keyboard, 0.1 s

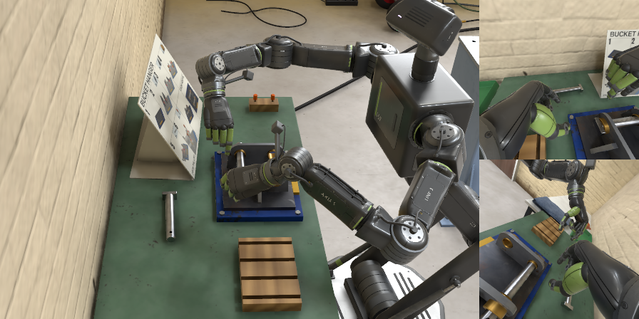R -5 1054 1416, 4 99 -14, 21 -15 -97, 22, tips 15 21 125, 15 73 125, 7 43 74, -10 40 66, -22 39 60. L 30 1054 1256, -12 81 57, 98 -1 21, 29, tips 15 -16 124, 15 -77 125, 6 -43 74, -10 -40 66, -21 -39 60. Base. Camera 2072, 2 61 79, 100 -3 0

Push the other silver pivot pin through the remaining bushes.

B 9 -1 1.8
